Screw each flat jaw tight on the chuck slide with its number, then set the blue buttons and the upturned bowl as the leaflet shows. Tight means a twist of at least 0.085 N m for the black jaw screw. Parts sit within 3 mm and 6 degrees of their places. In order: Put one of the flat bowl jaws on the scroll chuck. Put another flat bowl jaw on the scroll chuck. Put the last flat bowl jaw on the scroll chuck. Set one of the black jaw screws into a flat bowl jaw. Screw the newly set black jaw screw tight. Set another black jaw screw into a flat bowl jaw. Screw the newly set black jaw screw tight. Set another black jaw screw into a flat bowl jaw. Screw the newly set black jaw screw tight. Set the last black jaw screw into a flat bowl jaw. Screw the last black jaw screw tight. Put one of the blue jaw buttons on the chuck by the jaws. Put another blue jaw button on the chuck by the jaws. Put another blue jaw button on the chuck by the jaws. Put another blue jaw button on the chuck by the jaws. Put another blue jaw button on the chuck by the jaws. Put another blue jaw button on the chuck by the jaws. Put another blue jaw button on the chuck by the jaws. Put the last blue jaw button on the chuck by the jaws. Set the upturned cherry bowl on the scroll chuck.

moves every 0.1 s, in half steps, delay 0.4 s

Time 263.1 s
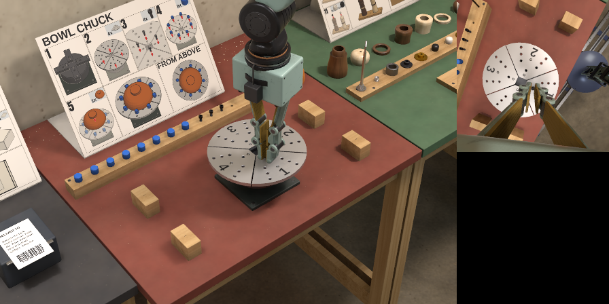C541 R517765561500600500571500430009e565576536

R500500500500582500500
R500500500500582498500
R500500500500584500500
R502500500502584502500
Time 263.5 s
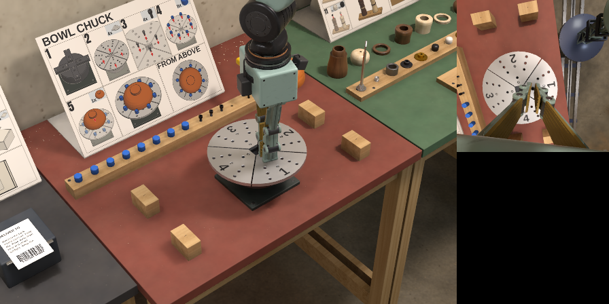C541 R517765561500600501518501402009e565575535

R500500500500582502500
R500500500500582498500
R500500500500582498500
R502500500502582500500
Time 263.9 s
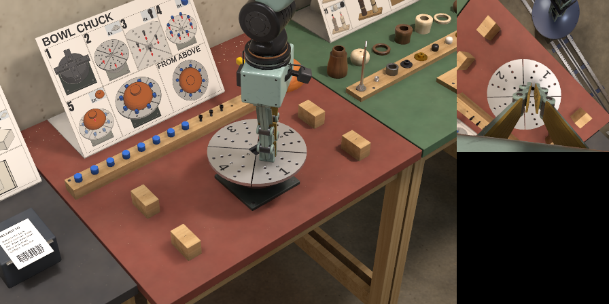C541 R517765561501600501458501409009e565575535

R502500502500584502500
R500500502500584502500
R500500502500582500500
R500500500502582500500
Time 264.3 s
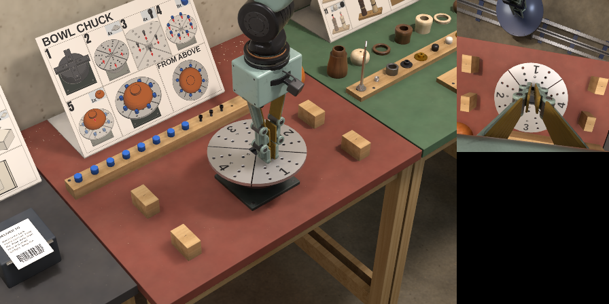C541 R517765561502600500414502449009e564576535

R500500502502584500500
R500500502502582502500
R502500502500582500500
R502500502500584500500
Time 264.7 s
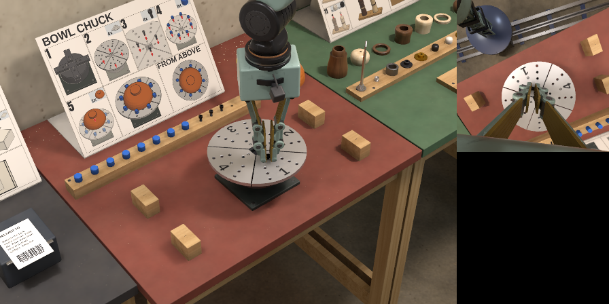C541 R517765561501600500400501508009e564576535

R502500502500584500500
R502500502502582500500
R502500502502584500500
R502498502502584500500
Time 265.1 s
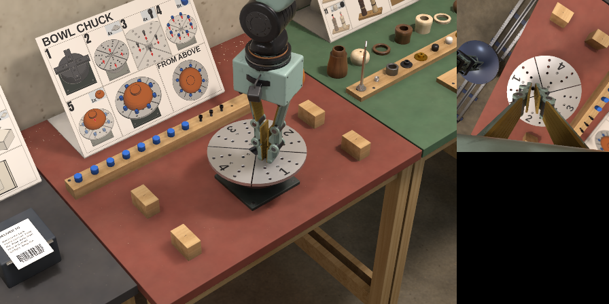C541 R517765561501600499423501564009e564576536

R502498502500582500500
R502498502502582500500
R502498502502574500500
R502498500502542500500
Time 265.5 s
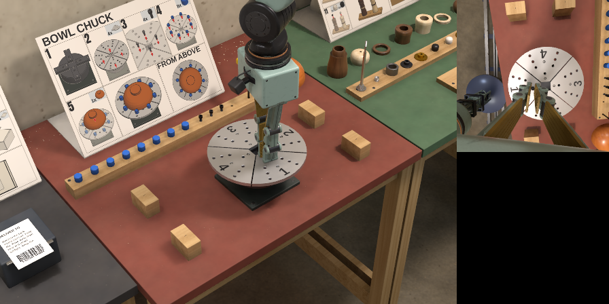C541 R518765561501600500474500596009e564576535

R500498502500514500500
hold
hold
R500500500500498500500
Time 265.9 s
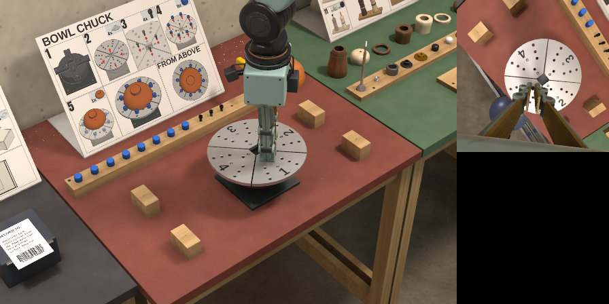C541 R518765561500600501522499598009e564576535

hold
hold
hold
R500500500500502500515
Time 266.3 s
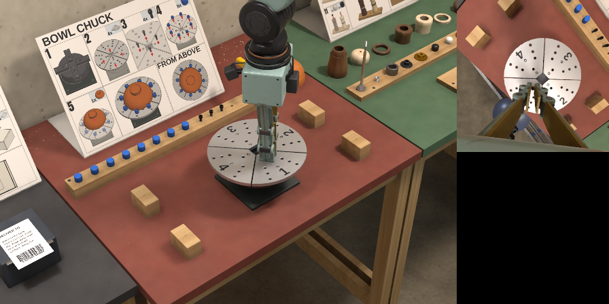C541 R518765561500600500523500597009e564576535

R502500500500502500507
hold
hold
R500500502502494500500
R500500502500466500500
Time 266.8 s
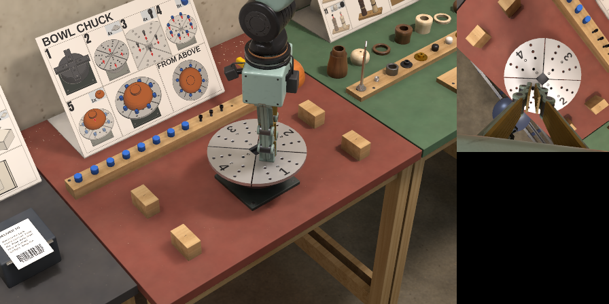C541 R518765561501600500523500597009e564576536

R500500500500436500500
R500500500500420500500
R500500498500416498500
R500500500498416498500
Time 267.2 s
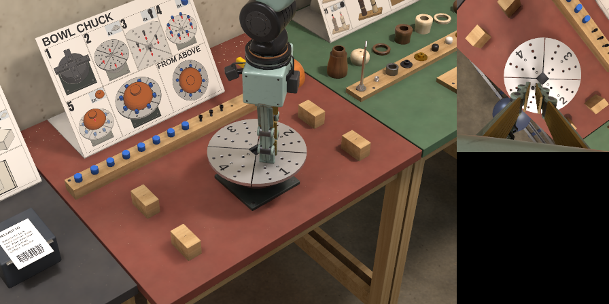C541 R518765561501600501519499598016e564576535

R498500500498416498500
R500500500498416500500
R500500498500418500500
R500500500500418500500
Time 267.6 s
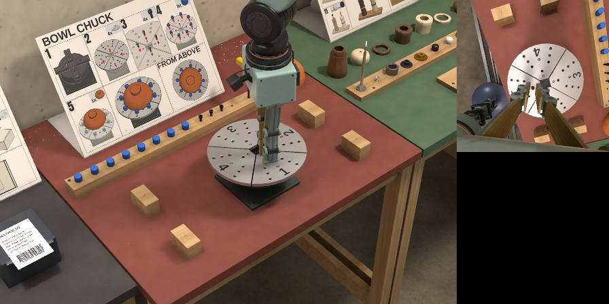C541 R518765561501600501462500592016e564576535

R500500500500416500500
R500500502498416498500
R500500500498416498500
R500500500500418500500
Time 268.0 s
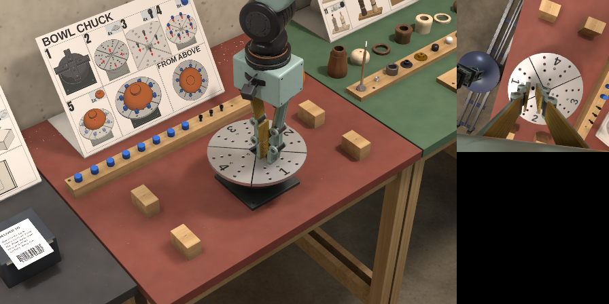C541 R518765561501600500416501553016e564576535

R500500500500418500500
R500498500500416500500
R500500500498416498500
R500500498498416498500
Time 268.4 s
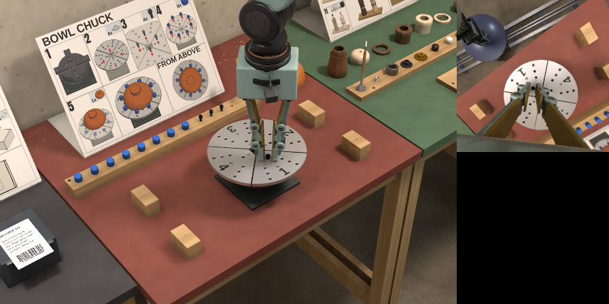C541 R517765561502600500400502495016e564576535

R498500500500418500500
R500500500500416500500
R502500500500416500500
R500502500500418498500
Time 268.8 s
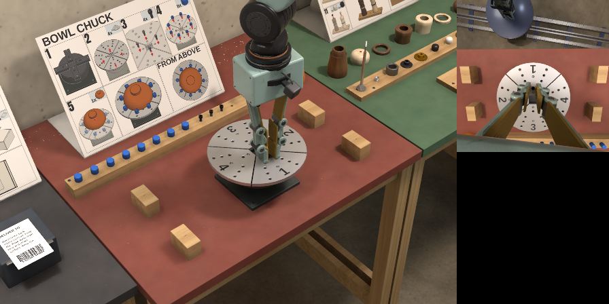C541 R517765561502600500422502438016e564576535

R500500500500418498500
R500500500498418500500
R500500500498416500500
R500500500500416500500
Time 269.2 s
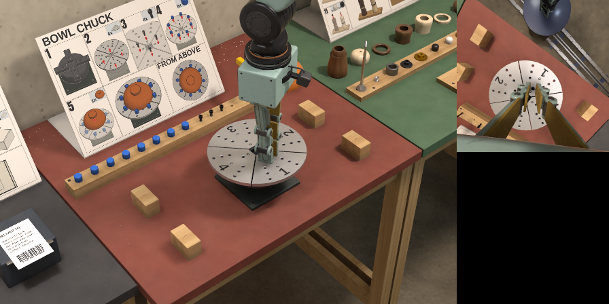C541 R517765561501600501472501404016e564576535

R500500500500418498500
R502500500500418498500
R500500500498416500500
R500500500498416500500
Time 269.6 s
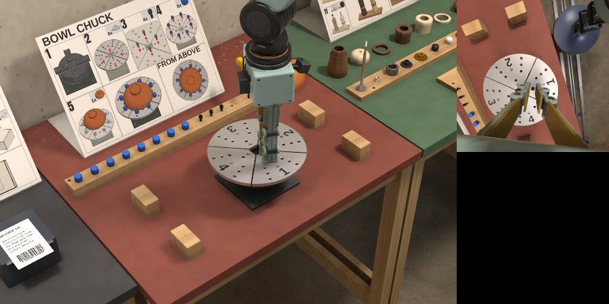C541 R517765561501600501533501405016e564576535

R500500502500416500500
R500500500500418500500
R500500500500418498500
R500500500500416498500
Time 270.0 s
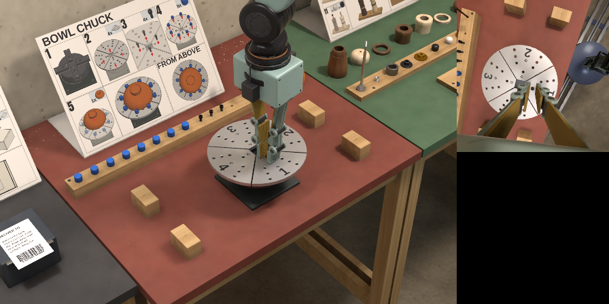C541 R517765560501600501581500442016e564576535

R500502500498416500500
R500500500498418500500
R500502500500418500500
R500502498500416498500
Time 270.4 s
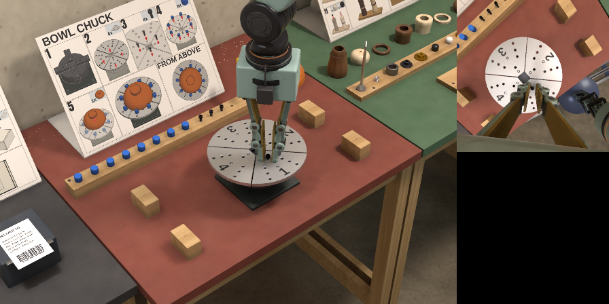C541 R517765561501600501600499499016e564576535

R500500498500428498492
R498500500500460500500
R500498500500500500500
R500500502500542500500
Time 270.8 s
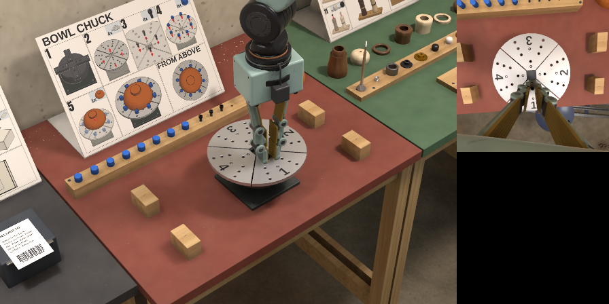C541 R518765560500600501582499557016e564576535

R500500502500570500500
R500500502502584502500
R500500502502586502500
R500500502502584502500
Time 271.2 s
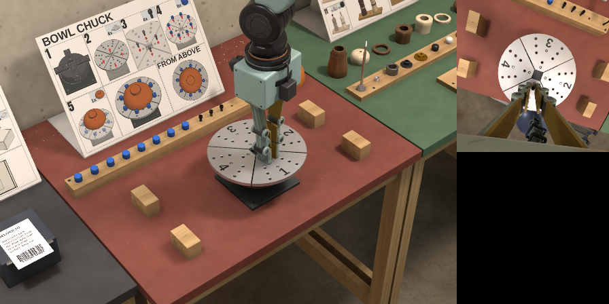C541 R518765560501600501570499572009e564576535

R500500502500584500500
R500500502500584500500
R500498502502586500500
R502498500502584500500
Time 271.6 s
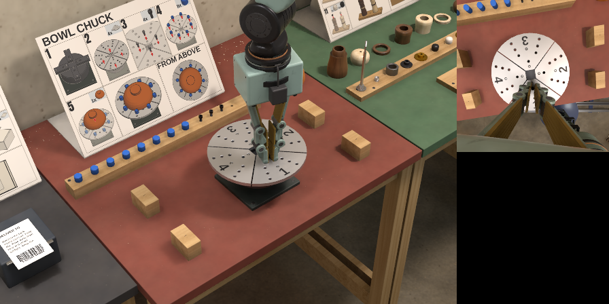C541 R517765560501600501598499520009e564576535

R502498500502584502500
R502498500500584502500
R500498500500584500500
R500498500500582498500
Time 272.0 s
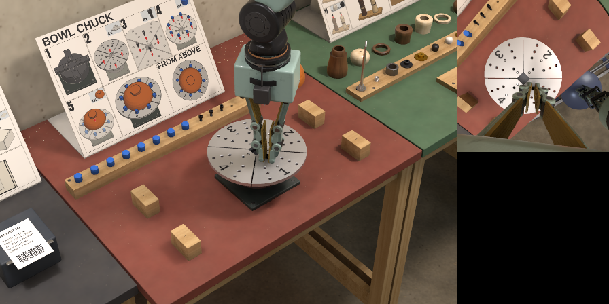C541 R517765560501600501592499460009e564576535

R502500500502584500500
R502500500502584500500
R502500500500582500500
R502500500500582500500
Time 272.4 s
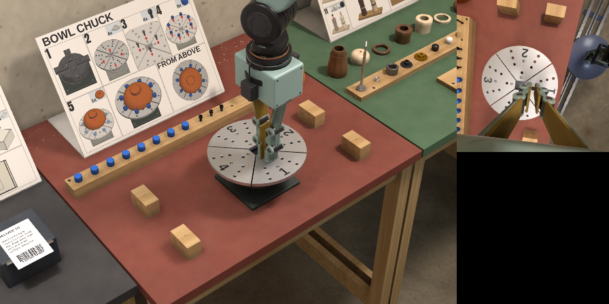C541 R517765561501600501552500414009e564576536

R502500500500582502500
R502500500502584500500
R502500500500584500500
R500498500500582500500
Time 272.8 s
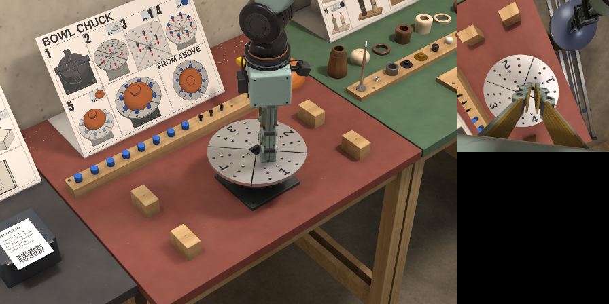C541 R517765561502600501493501400009e564576535

R502498500500582500500
R500498500500584500500
R502500500500584500500
R502500500502582500500
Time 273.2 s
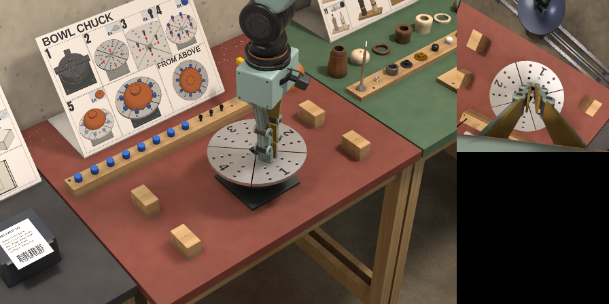C541 R517765561501600501437501422009e564576535

R502500500502582500500
R502500500502582502500
R502498500500584502500
R502498500500584500500
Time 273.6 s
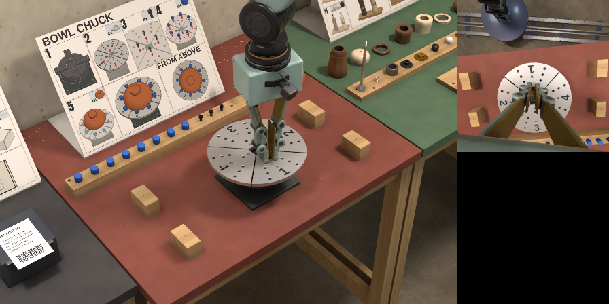C541 R517765561502600500404501473009e564576535

R502498500500582500500
R502498500500582500500
R502498500500582500500
R500498500500582500500
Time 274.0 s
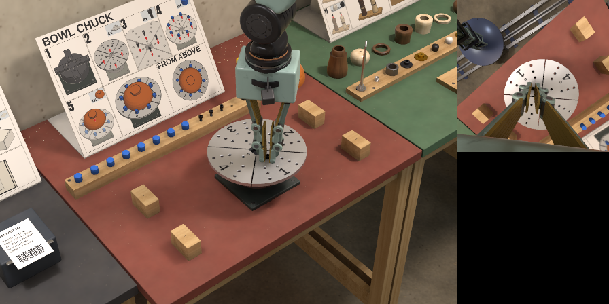C541 R517765561501600501406501533009e564576535

R502498500502584500500
R502498500502584502500
R500498500502584502500
R500498500500582500500
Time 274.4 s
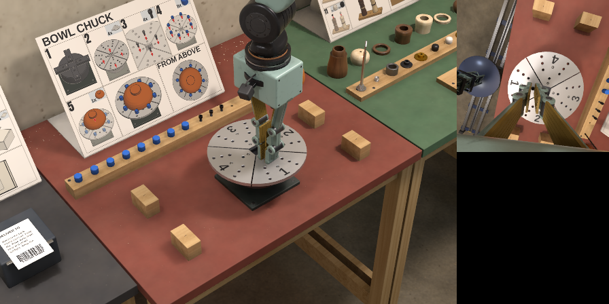C541 R518765561501600500442501581009e564576536

R500498500500566500500
R500498500500536500500
hold
hold
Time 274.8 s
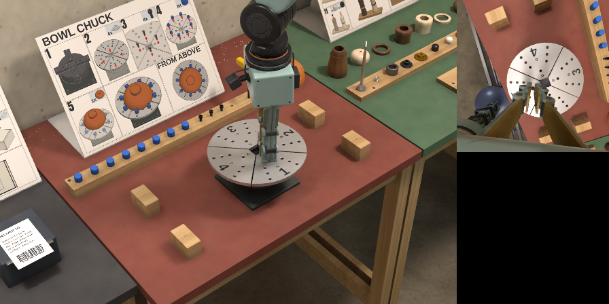C541 R518765561500600501500499600009e564576535

hold
hold
R500496500
hold
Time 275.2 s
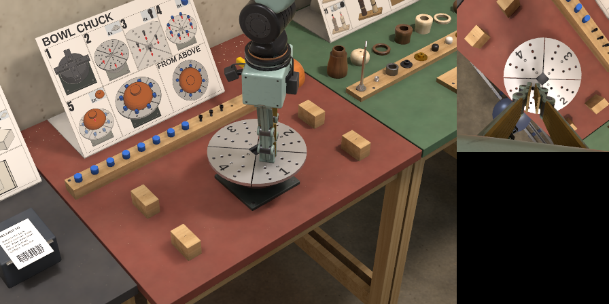C541 R518765561501600501523499597009e564576535

hold
R500500500
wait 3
R500500500500500500507
R500498500
R500496500
hold
R502500500500490500500
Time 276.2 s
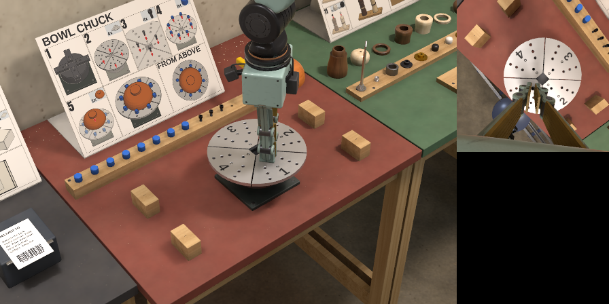C541 R518765561501600501522499597010e564576535

R502500500500460500500
R500500500500430500500
R500500500498418498500
R500502500498416498500
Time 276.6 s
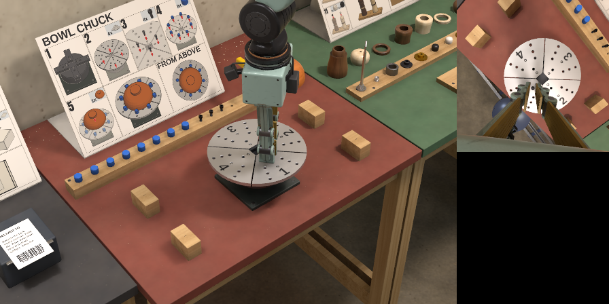C541 R518765561501600501520499598016e564576535

R500500500498416500500
R500500500500416500500
R500500500500416500500
R500500500500416498500
